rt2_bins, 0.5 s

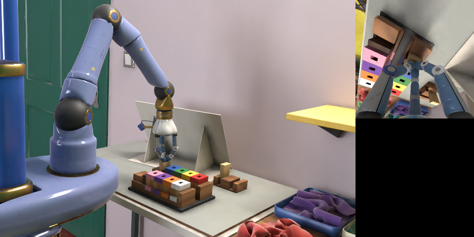R 434 -35 118, 0 -8 -100, 100 0 0, 0, tips 0 -7 146, 7 4 146, -7 4 146. Base. Camera -643 -1041 574, 73 65 -20, 67 -74 6

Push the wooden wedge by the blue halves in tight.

0 128 128 122 128 128 128 255 128 128 128 128 128 129 130 126 127 128 128 128
